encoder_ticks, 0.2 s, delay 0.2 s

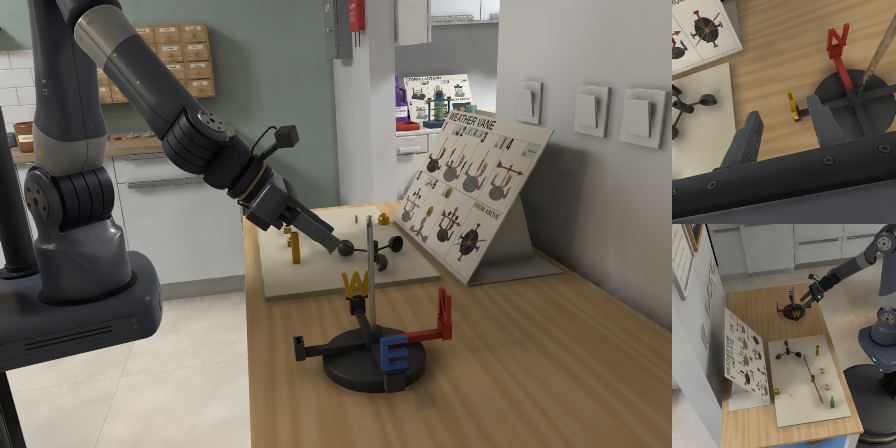R joints 56 20 113 78 30 -107, 401 -305 154, 72 -18 -67, -24 -97 0, 49. Torso joints 508. Base. Camera 133 -980 399, 37 88 -30, 91 -40 -5
2682,2275,3338,2936,2391,829,49,508,0,0,2048

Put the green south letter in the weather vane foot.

2629,2092,3290,2607,2460,1252,50,508,0,0,2048
